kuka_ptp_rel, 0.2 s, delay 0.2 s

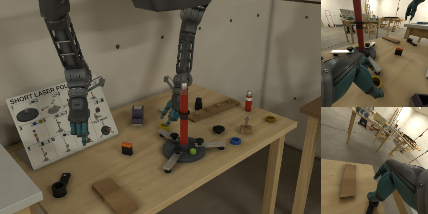R joints -62 107 -37 119 -39 -59 173, 133 -533 213, 0 0 -100, 83 -56 0, 29, tips 15 16 124, 15 77 126, 6 43 74, -10 40 66. L joints -48 7 -31 80 -67 13 78, -25 -48 50, -23 -53 -82, -92 40 0, 46, tips 15 -4 125, 15 -86 125, 6 -43 74, -10 -40 66. Torso joints 554. Base. Camera 1107 -971 805, -71 56 -42, 63 78 -2

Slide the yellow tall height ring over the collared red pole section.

R: GRIP(28.9)
L: PTP_REL {A1 0.92, A2 -1.30, A3 1.36, A4 -2.50, A5 0.71, A6 1.56, A7 -1.80}
L: GRIP(34.6)
L: SET_thumb({thumb_x 0.1, thumb_y -4.6, thumb_z 0.3})
L: SET_index({index_x 0.0, index_y 5.3, index_z -0.6})
L: SET_middle({middle_x 0.0, middle_y 0.1, middle_z -1.4})
